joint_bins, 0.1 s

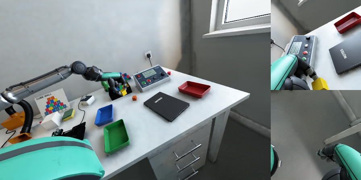R joints 51 109 -111 140 -17 -32 97, 167 -341 516, -33 1 -94, 94 0 -33, 96, tips 15 -12 123, 21 106 124, 4 106 125, -13 107 122, -28 104 102. L joints 84 128 -55 122 115 -48 -3, 433 472 895, 12 -4 -99, -99 2 -12, 11, tips 15 -29 124, 15 -65 125, 6 -45 63, -10 -42 56, -22 -42 51. Torso joints 77. Base. Head 48 15. Camera 232 68 1117, 50 72 -48, 69 -67 -28

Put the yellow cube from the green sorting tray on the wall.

128 128 128 128 128 129 128 255 128 128 128 128 128 128 128 128 128 128 128 128 128 128 128 128 128 129 128 128 128 129 0 128 128 128 128 128 128 128 128 128 128 128 128 128 128 128 128 130 147 117 128 128
